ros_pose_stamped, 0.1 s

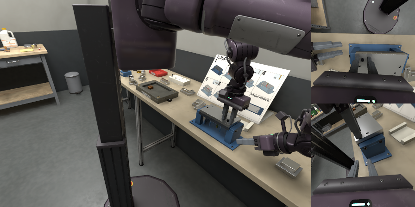R 409 -167 66, -39 72 -57, 92 28 -28, 26. L 384 -78 115, 0 0 -100, -40 92 0, 24. Base. Camera -7 -592 510, 13 86 -49, 99 -15 1
right_pose: {position: {x: 0.4085, y: -0.1671, z: 0.0662}, orientation: {x: -0.578, y: -0.673, z: -0.163, w: 0.433}}
right_gripper: {position: 0.0258}
left_pose: {position: {x: 0.3843, y: -0.0782, z: 0.1147}, orientation: {x: -0.205, y: 0.979, z: -0.002, w: 0.001}}
left_gripper: {position: 0.0236}
base: {forward: 0.0000, left: 0.0000, turn_left: 0.000}

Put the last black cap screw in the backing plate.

right_pose: {position: {x: 0.4086, y: -0.1671, z: 0.0663}, orientation: {x: -0.578, y: -0.673, z: -0.163, w: 0.432}}
left_pose: {position: {x: 0.3851, y: -0.0780, z: 0.1195}, orientation: {x: -0.205, y: 0.979, z: -0.002, w: 0.001}}
base: {forward: -0.0001, left: -0.0003, turn_left: 0.000}
